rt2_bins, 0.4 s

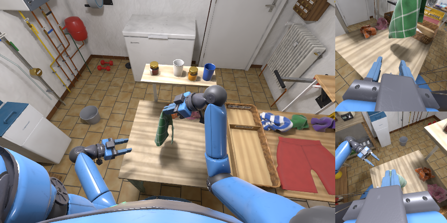R 476 46 407, 16 73 -67, 98 -22 0, 5. L 389 253 177, 46 -75 -47, -85 -53 0, 50. Base. Head 6 54. Camera 103 7 918, 58 6 -81, 10 -99 0

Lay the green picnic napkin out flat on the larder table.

0 131 127 128 128 128 105 247 130 121 132 120 123 126 166 128 128 128 128 128
